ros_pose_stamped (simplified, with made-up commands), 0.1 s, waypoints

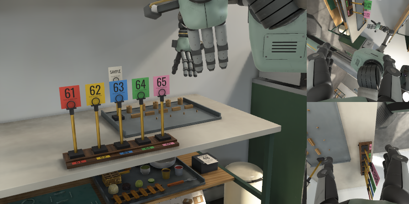R 420 -328 281, 6 17 -98, -67 74 9, 126, tips 0 -76 145, 23 74 147, 0 74 147, -23 75 147. L 207 366 495, 11 -87 -47, 24 -44 87, 126, tips 0 76 145, 23 -74 147, 0 -74 147, -23 -74 147. Base. Camera 101 1000 527, 31 -91 -27, -95 -31 -3
right_pose: {position: {x: 0.4195, y: -0.3276, z: 0.2814}, orientation: {x: -0.354, y: 0.931, z: 0.069, w: 0.058}}
right_gripper: {position: 0.1261}
right_thumb: {thumb_x: 0.0000, thumb_y: -0.0762, thumb_z: 0.1453}
right_index: {index_x: 0.0230, index_y: 0.0738, index_z: 0.1466}
right_middle: {middle_x: 0.0000, middle_y: 0.0736, middle_z: 0.1468}
right_ring: {ring_x: -0.0230, ring_y: 0.0745, ring_z: 0.1468}
left_pose: {position: {x: 0.2071, y: 0.3662, z: 0.4950}, orientation: {x: 0.848, y: 0.131, z: -0.016, w: 0.514}}
left_gripper: {position: 0.1261}
left_thumb: {thumb_x: 0.0000, thumb_y: 0.0757, thumb_z: 0.1449}
left_index: {index_x: 0.0230, index_y: -0.0740, index_z: 0.1466}
left_middle: {middle_x: 0.0000, middle_y: -0.0740, middle_z: 0.1466}
left_ring: {ring_x: -0.0230, ring_y: -0.0740, ring_z: 0.1466}
base: {forward: 0.0000, left: 0.0000, turn_left: 0.000}

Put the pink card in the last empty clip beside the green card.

right_pose: {position: {x: 0.4193, y: -0.3616, z: 0.2717}, orientation: {x: -0.348, y: 0.932, z: 0.084, w: 0.052}}
right_thumb: {thumb_x: 0.0000, thumb_y: -0.0761, thumb_z: 0.1453}
right_index: {index_x: 0.0230, index_y: 0.0742, index_z: 0.1471}
right_middle: {middle_x: 0.0000, middle_y: 0.0741, middle_z: 0.1471}
right_ring: {ring_x: -0.0230, ring_y: 0.0744, ring_z: 0.1469}
left_pose: {position: {x: 0.2065, y: 0.3666, z: 0.4950}, orientation: {x: 0.851, y: 0.133, z: -0.014, w: 0.508}}
left_index: {index_x: 0.0230, index_y: -0.0741, index_z: 0.1465}
left_middle: {middle_x: 0.0000, middle_y: -0.0741, middle_z: 0.1465}
left_ring: {ring_x: -0.0230, ring_y: -0.0741, ring_z: 0.1465}
base: {forward: 0.0000, left: -0.0001, turn_left: 0.000}
